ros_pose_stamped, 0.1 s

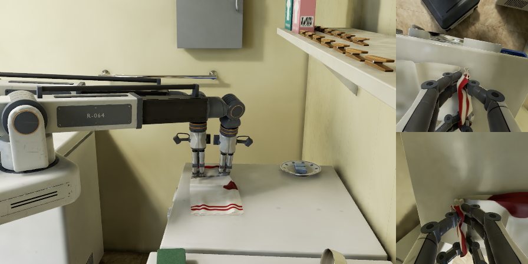R 664 -266 34, 11 26 -96, -60 -75 -27, 0, tips 0 -7 147, 12 6 148, -12 6 147. L 594 -212 27, -1 0 -100, 61 79 -1, 0, tips 0 8 147, 12 -8 148, -12 -7 148. Camera -296 -1256 575, 62 73 -28, 76 -65 -1
right_pose: {position: {x: 0.6643, y: -0.2656, z: 0.0345}, orientation: {x: -0.936, y: 0.321, z: -0.011, w: 0.143}}
right_gripper: {position: 0.0000}
right_thumb: {thumb_x: 0.0000, thumb_y: -0.0070, thumb_z: 0.1473}
right_index: {index_x: 0.0115, index_y: 0.0059, index_z: 0.1484}
right_middle: {middle_x: -0.0115, middle_y: 0.0059, middle_z: 0.1473}
left_pose: {position: {x: 0.5937, y: -0.2121, z: 0.0266}, orientation: {x: -0.325, y: -0.946, z: 0.001, w: 0.006}}
left_gripper: {position: 0.0000}
left_thumb: {thumb_x: 0.0000, thumb_y: 0.0077, thumb_z: 0.1467}
left_index: {index_x: 0.0115, index_y: -0.0077, index_z: 0.1481}
left_middle: {middle_x: -0.0115, middle_y: -0.0073, middle_z: 0.1476}

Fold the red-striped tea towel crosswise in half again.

right_pose: {position: {x: 0.6566, y: -0.2747, z: 0.0309}, orientation: {x: -0.935, y: 0.322, z: -0.011, w: 0.146}}
right_thumb: {thumb_x: 0.0000, thumb_y: 0.0057, thumb_z: 0.1415}
right_index: {index_x: 0.0115, index_y: -0.0049, index_z: 0.1440}
right_middle: {middle_x: -0.0115, middle_y: -0.0012, middle_z: 0.1443}
left_pose: {position: {x: 0.5860, y: -0.2213, z: 0.0230}, orientation: {x: -0.325, y: -0.946, z: 0.002, w: 0.006}}
left_thumb: {thumb_x: 0.0000, thumb_y: -0.0041, thumb_z: 0.1418}
left_index: {index_x: 0.0115, index_y: 0.0015, index_z: 0.1446}
left_middle: {middle_x: -0.0115, middle_y: -0.0001, middle_z: 0.1447}
